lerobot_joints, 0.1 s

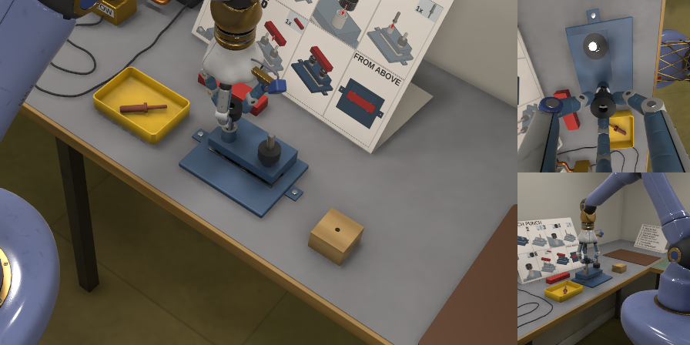R joints 21 32 14 95 -10 53 -146, 540 -93 110, 0 -1 -100, -80 60 0, 29, tips 0 -23 145, 19 11 145, -19 11 145. Torso joints 479. Base. Camera -217 -631 1104, 53 33 -78, 60 -79 8
{"j1.pos": 21.3, "j2.pos": 32.5, "j3.pos": 14.4, "j4.pos": 95.2, "j5.pos": -10.1, "j6.pos": 53.5, "j7.pos": -146.2, "grip.pos": 20, "thumb_x.pos": 0.0, "thumb_y.pos": -23.4, "thumb_z.pos": 145.2, "index_x.pos": 19.3, "index_y.pos": 10.9, "index_z.pos": 144.9, "middle_x.pos": -19.1, "middle_y.pos": 10.7, "middle_z.pos": 144.9, "t1.pos": 479.4, "forward.pos": 0.0, "left.pos": 0.0, "turn_left.pos": 0.0}

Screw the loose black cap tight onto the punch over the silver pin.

{"j1.pos": 21.4, "j2.pos": 32.7, "j3.pos": 14.4, "j4.pos": 95.2, "j5.pos": -10.0, "j6.pos": 53.3, "j7.pos": -146.2, "grip.pos": 10, "thumb_x.pos": 0.0, "thumb_y.pos": -8.8, "thumb_z.pos": 138.9, "index_x.pos": 1.4, "index_y.pos": 0.9, "index_z.pos": 135.9, "middle_x.pos": -1.6, "middle_y.pos": 0.9, "middle_z.pos": 135.2, "t1.pos": 479.4, "forward.pos": -0.1, "left.pos": 0.0, "turn_left.pos": 0.0}
